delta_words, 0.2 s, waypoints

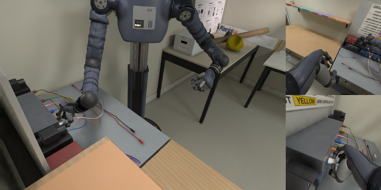R -351 631 586, -32 90 -30, -73 -4 68, 4, tips 17 33 106, 21 60 108, 6 45 63, -10 44 56, -22 42 51. L 292 492 774, -76 65 5, 8 1 100, 13, tips 17 -27 107, 17 -67 108, 6 -44 74, -10 -40 66, -21 -39 60. Base. Camera 786, 4 59 81, 100 -6 0

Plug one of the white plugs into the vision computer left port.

R left 2 near 4 tipnear 1 close 4t503513494i500484491m500500501r500499500l501499501 L left 1 near 1 ccw 1 open 1t500501500i500499500m500500499r500500500l500500500 B500500500
